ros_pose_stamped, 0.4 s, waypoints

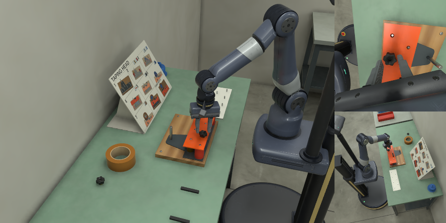R 375 233 123, 0 1 -100, 92 40 1, 36. Base. Camera 167 1325 997, 26 -77 -58, -95 -31 -1
pose: {position: {x: 0.3749, y: 0.2333, z: 0.1228}, orientation: {x: -0.550, y: -0.835, z: -0.005, w: 0.001}}
gripper: {position: 0.0356}
base: {forward: 0.0000, left: 0.0000, turn_left: 0.000}

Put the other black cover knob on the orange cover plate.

pose: {position: {x: 0.3747, y: 0.2333, z: 0.1406}, orientation: {x: -0.550, y: -0.835, z: -0.005, w: 0.001}}
base: {forward: 0.0001, left: 0.0000, turn_left: 0.000}
